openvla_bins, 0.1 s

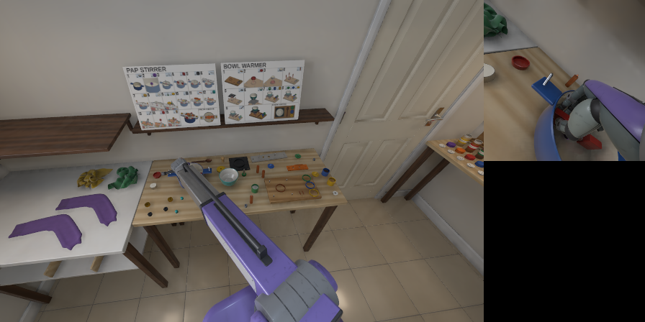R -360 90 1123, -6 70 71, -26 -70 67, 9, tips 15 35 122, 24 59 122, 6 60 123, -8 29 64, -17 31 56. Base. Camera 892, 0 -73 -69

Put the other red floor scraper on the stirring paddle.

128 128 129 128 134 132 0 128 128 128 128 128 128 128 128 128 128 128 128 128 128 128 128 128 128
